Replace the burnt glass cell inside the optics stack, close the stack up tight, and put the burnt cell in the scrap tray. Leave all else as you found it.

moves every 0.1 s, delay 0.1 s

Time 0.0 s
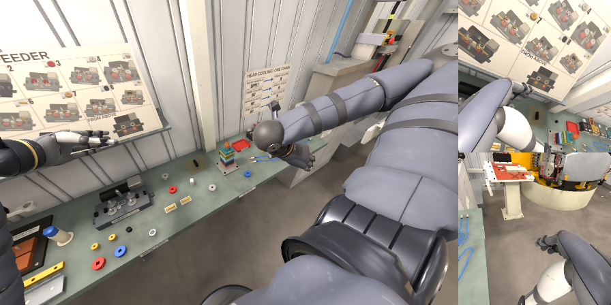C542 R551593346505588548600500490096t515488623i521606624m504606625r487607622l472604602e593520323 L417563333569540561572472436096t515512623i521394624m504394625r487393622l472396602e399604241 E465543

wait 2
R501500500500502501500
R502500501501504503500
R502501502502506506500
R503502503502509508500e510507494
R503502503503512509500
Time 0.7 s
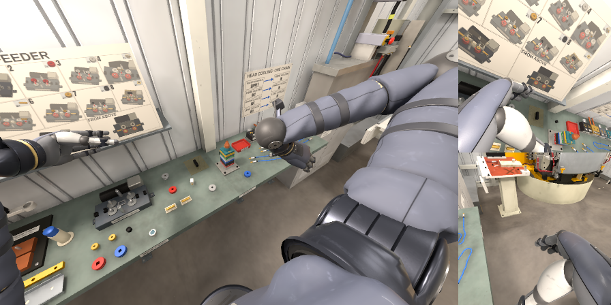C542 R551594346502587549598506483096t515488623i521606624m504606625r487607622l472604602e595522322 L417563333569540561572472436096t515512623i521394624m504394625r487393622l472396602e399604241 E465543

R503503503503514511500
R501505504503516514500e517520492
R500506504502518516500e517521491
R498507504502519517500e516525492
R494508505502520518500
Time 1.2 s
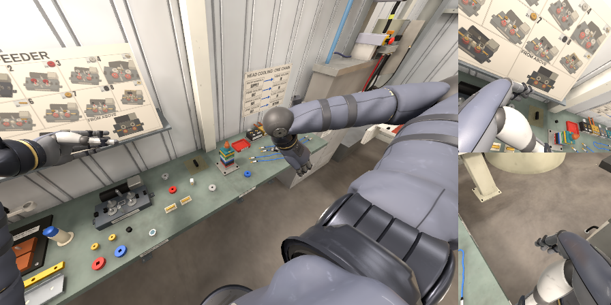C542 R552596348496585553585531457096t515488623i521606624m504606625r487607622l472604602e603530318 L417563333569540561572472436096t515512623i521394624m504394625r487393622l472396602e399604241 E465543

R490509505500521519500
R484510506499521521500e508538499
R478510506498521522500e504541502
R473509505496520522500e498541506
R466507505495519521500e493539510
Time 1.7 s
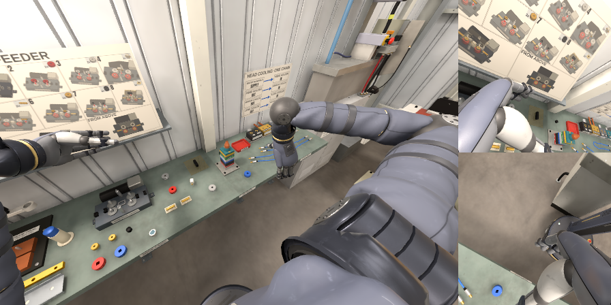C542 R543601351486582555545555429096t515488623i521606624m504606625r487607622l472604602e608549317 L417563333569540561572472436096t515512623i521394624m504394625r487393622l472396602e399604241 E465543

R460503505493518521500e487538513
R453498505492516521500e480534517
R449496503491514520500e475532519
R445490501490512518500e470527522
R443485499489510516500e465521524
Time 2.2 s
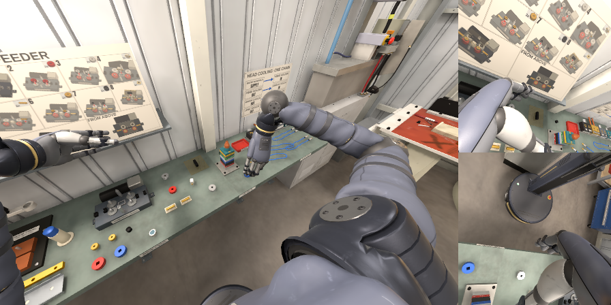C542 R519601353471582549500551414096t515488623i521606624m504606625r487607622l472604602e600569324 L417563333569540561572472437096t515512623i521394624m504394625r487393622l472396602e399604241 E465543

R442480496489507515500e463514524
R442476492489505513500e460508524
R443472489490504510500e457502524
R446469486491503508500e455495523
R449468483492502506500e459490520
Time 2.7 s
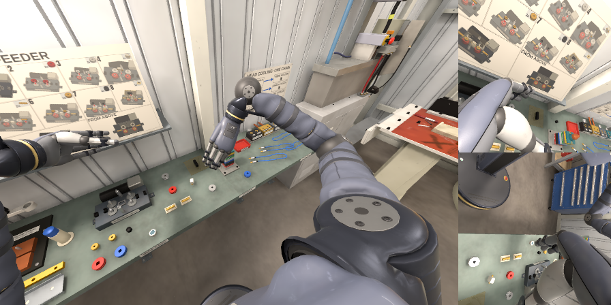C542 R487589349458583536480530407096t515488623i521606624m504606625r487607622l472604602e578576337 L417563333569540561572472437096t515512623i521394624m504394625r487393622l472396602e399604241 E465543

R454468481492501504500e460487517
R458468480493500503500e462484514
R463470479495500502500e463480512
R468473479496500501500e468478509
R472475479496500500500e471481506
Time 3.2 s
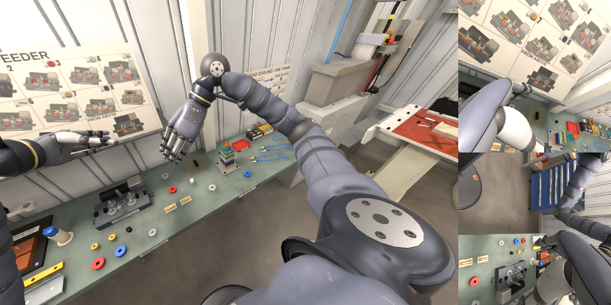C542 R464572338454585526477517404096t515488623i521606624m504606625r487607622l472604602e556567346 L417563333569540561572472437096t515512623i521394624m504394625r487393622l472396602e399604241 E465543

R477478481497500499500e474481504
R481482483e480481503
R485485486499500499500e484484501
R489488489e487489501
R493492492e493492500
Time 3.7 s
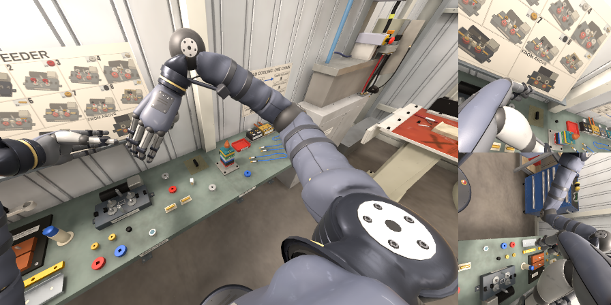C542 R453562329456587522477513403096t515488623i521606624m504606625r487607622l472604602e543558348 L417563333569540561572472437096t515512623i521394624m504394625r487393622l472396602e399605242 E465543

R497497495
R498497498500500500500
hold
hold
hold
B500500498
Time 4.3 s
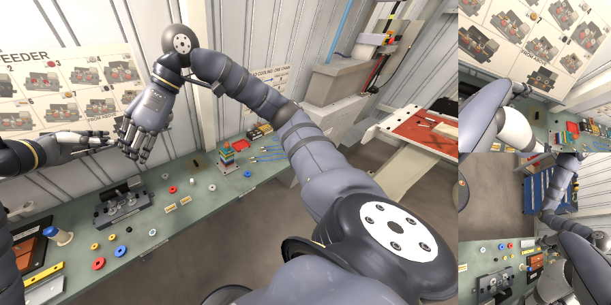C542 R452560327456587522477513403096t515488623i521606624m504606625r487607622l472604602e540555349 L417563333569540561572472437096t515512623i521394624m504394625r487393622l472396602e399604241 E465543

B500500493
B500500486
B500500478
R502500501 B500500470
L502500501 B500500462
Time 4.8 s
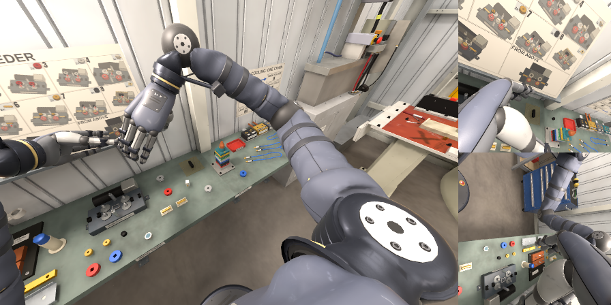C542 R452560327456587522477513404096t515488623i521606624m504606625r487607622l472604602e539555349 L417563333569540561572472436096t515512623i521394624m504394625r487393622l472396602e399604240 E465543

B500500456
R501500500 B500500450
R501500500 B500500444
B500500438
R501500500500501500500 B500500433
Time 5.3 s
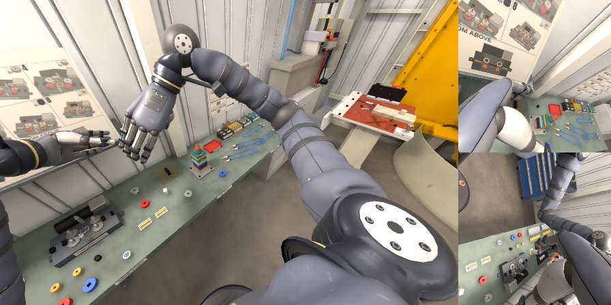C542 R452560327456587522477513404096t515488623i521606624m504606625r487607622l472604602e538555349 L417563333569540561572472436096t515512623i521394624m504394625r487393622l472396602e399604239 E465543

B500500429
L502499500 B500500425
B500500422
B500500419
R501499500 L500500500 B500500417
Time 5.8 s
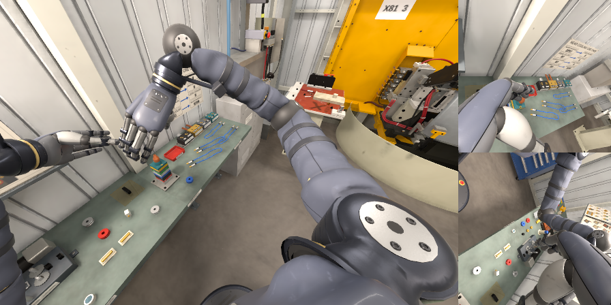C542 R452560327456587522476513404096t515488623i521606624m504606625r487607622l472604602e537555349 L418563333569540561572472437096t515512623i521394624m504394625r487393622l472396602e398604238 E465543

B500500416
B500500415
B500500415
B500500416
B500500418
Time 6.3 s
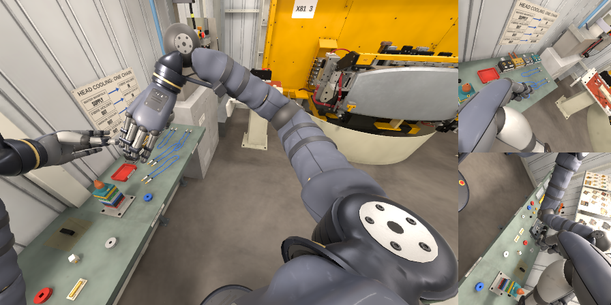C542 R452560327456587522476513404096t515488623i521606624m504606625r487607622l472604602e537555349 L418563333569540561572472436096t515512623i521394624m504394625r487393622l472396602e398604238 E465543

B500500420
B500500423
R500500499 B500500427
B500500431
B500500436
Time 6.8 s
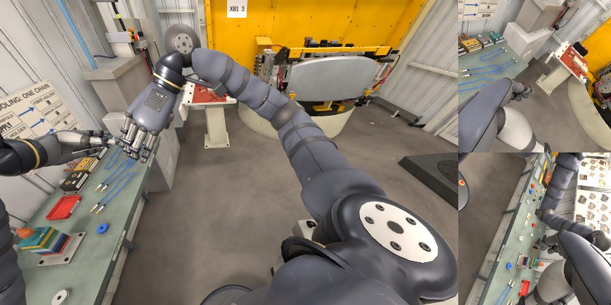C542 R452560327456587522476513404096t515488623i521606624m504606625r487607622l472604602e537555349 L418563333569540561572472436096t515512623i521394624m504394625r487393622l472396602e398604239 E465543

B500500442
B500500448
R499500499 B500500454
L499500499 B500500460
R499500499 B500500467
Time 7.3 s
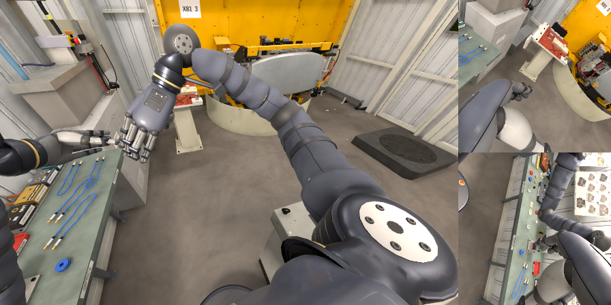C542 R452560327456587522476513404096t515488623i521606624m504606625r487607622l472604602e539555349 L418563333569540561572472437096t515512623i521394624m504394625r487393622l472396602e398604240 E465543

B500500475
L499500498 B500500482
R498499499500499500500 L498500498 B500500490
B501500497
R499500499 B507500500
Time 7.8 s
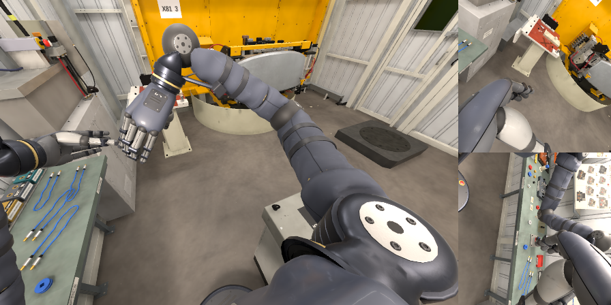C542 R451560327456587522477513403096t515488623i521606624m504606625r487607622l472604602e540555349 L417563333569540561572472437096t515512623i521394624m504394625r487393622l472396602e398604241 E465543

B516500500
B526500500
B535500500
L498502504 B543500500
B550500500
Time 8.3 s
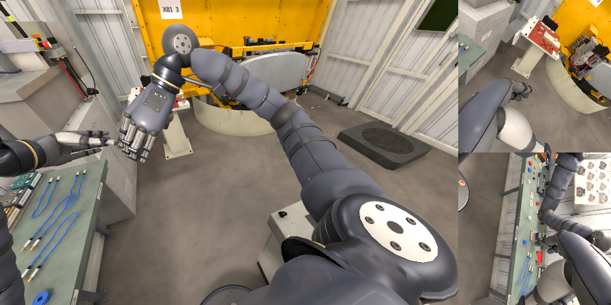C542 R452560327456587522477513404096t515488623i521606624m504606625r487607622l472604602e541555347 L417563333569540561572473437096t515512623i521394624m504394625r487393622l472396602e400604240 E465543

B556500500
B561500500
B564500500
B566500500
B567500499
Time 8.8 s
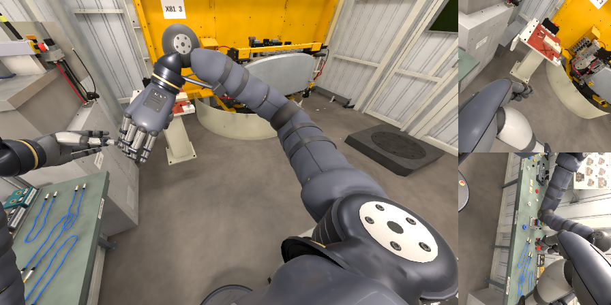C542 R452560327456587522477513404096t515488623i521606624m504606625r487607622l472604602e542555346 L417563333569540561572472437096t515512623i521394624m504394625r487393622l472396602e401604239 E465543

B566500499
B563500499
B559500500
B553500500
B547500500
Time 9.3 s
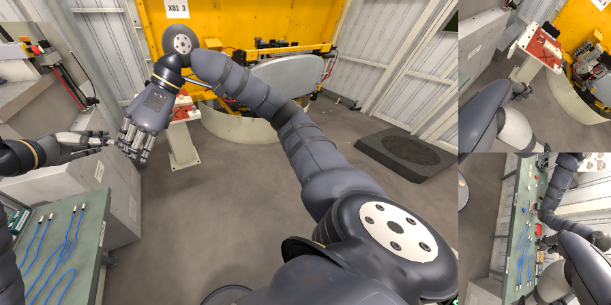C542 R452561327456587522477513403096t515488623i521606624m504606625r487607622l472604602e542555346 L417563333569540561572472437096t515512623i521394624m504394625r487393622l472396602e401604239 E465543

B539500500
B531500500
B522500500
B512500500
B504500501
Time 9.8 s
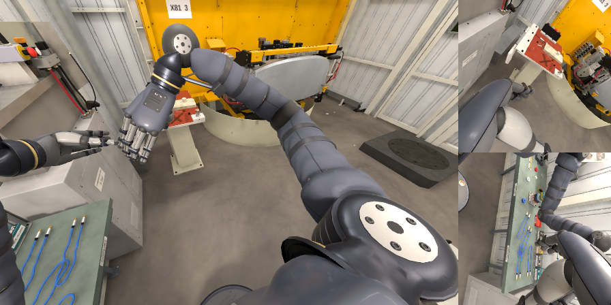C542 R452561327456587522477513403096t515488623i521606624m504606625r487607622l472604602e541555347 L417563333569540561572472437096t515512623i521394624m504394625r487393622l472396602e400604240 E465543

B500500507
B499500516
B499500526
L497501500 B500500534
R497500500 B500500542
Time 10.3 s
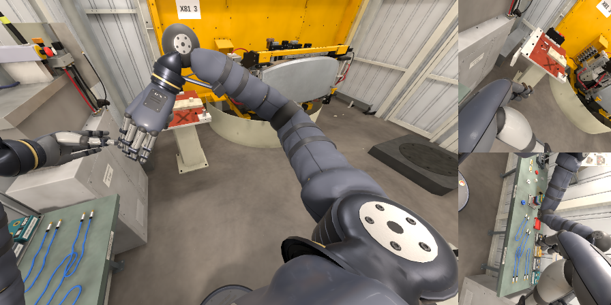C542 R452560327456587522477513403096t515488623i521606624m504606625r487607622l472604602e542555348 L417563333569540561572472437096t515512623i521394624m504394625r487393622l472396602e399604243 E465543

L498500499 B500500550
B500500557
R500500498 L500499498 B500500563
B500500568
L499500499 B500500573
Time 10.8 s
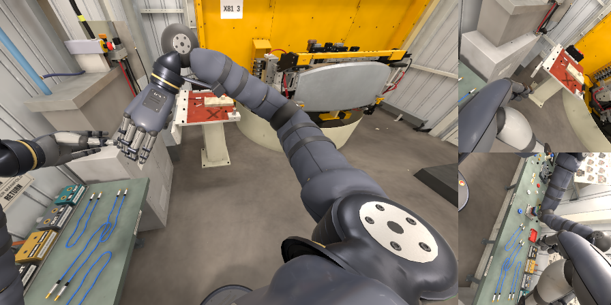C542 R451560327456587522477513403096t515488623i521606624m504606625r487607622l472604602e543555348 L417563333569540561572472437096t515512623i521394624m504394625r487393622l472396602e399604244 E465543

B500500577
B500500580
B500500582
R500499499 B500500583
B500500583
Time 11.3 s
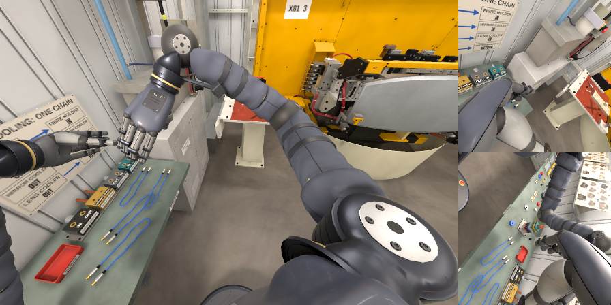C542 R451560327456587522477513403096t515488623i521606624m504606625r487607622l472604602e544555347 L417563333569540561572472437096t515512623i521394624m504394625r487393622l472396602e399604244 E465543

B500500582
B500500580
B500500578
B500500574
B500500569
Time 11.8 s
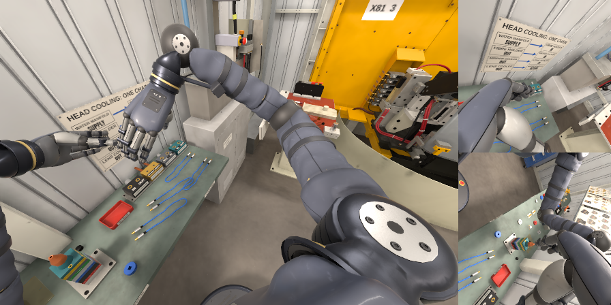C542 R451560327456587522477513403096t515488623i521606624m504606625r487607622l472604602e544555348 L417563333569540561572472436096t515512623i521394624m504394625r487393622l472396602e399604244 E465543

B500500563
B500500556
B500500549
B500500542
R502500500 L502500501 B500500534
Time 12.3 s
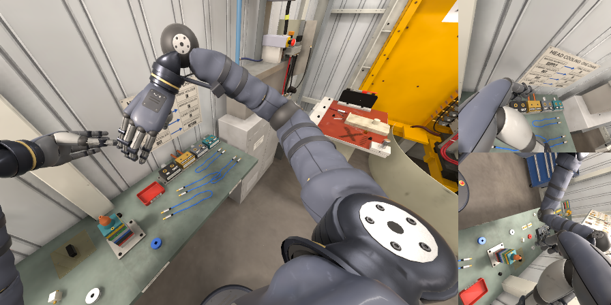C542 R451560327456587522477513404096t515488623i521606624m504606625r487607622l472604602e542555348 L417563333569540561572472436096t515512623i521394624m504394625r487393622l472396602e399604243 E465543

B500500525
B500500516
R502500501 L502499501 B500500508
hold
hold
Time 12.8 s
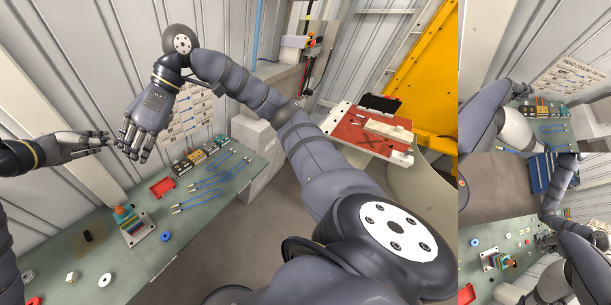C542 R452560327456587522477513404096t515488623i521606624m504606625r487607622l472604602e541555349 L417563333569540561572472436096t515512623i521394624m504394625r487393622l472396602e399604242 E465543

L500500500
hold
hold
R500501500 L500501500
R500505500e500505500 L501505500e500505500
R500511500e500511500 L501511500e500511500
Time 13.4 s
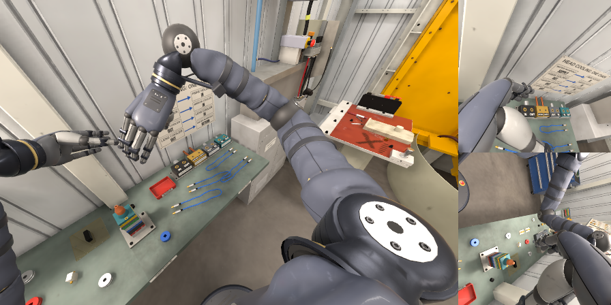C542 R452561327456587522477513403096t515488623i521606624m504606625r487607622l472604602e541555349 L417563333569540561572472437096t515512623i521394624m504394625r487393622l472396602e399604241 E465543

R500517500e500517500 L500517500e500517500
R500522500e501521500 L499522500e500521499
R500526500e502525500 L499527500e501525497
R500524500e501523500 L500524500e501524498
R500520500e500521500 L501521500e500521500
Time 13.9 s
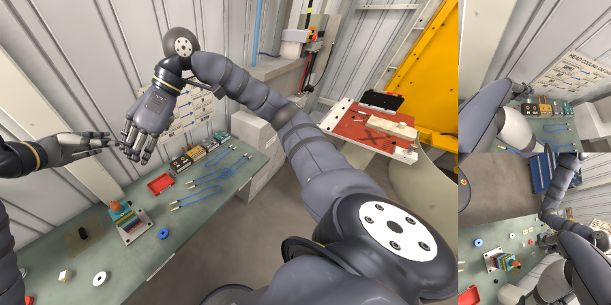C542 R452562327456587522477513403096t515488623i521606624m504606625r487607622l472604602e541556349 L417565333569540561572472437096t515512623i521394624m504394625r487393622l472396602e399605241 E465543

R500519500e500520500 L501519500e500520501
R500520499e500521500 L500520499e500521500
R500521499e500521500 L499520500e500521500
R500521500e500521500 L500521500e500521500
R500520500e500521500 L500520500e500521500
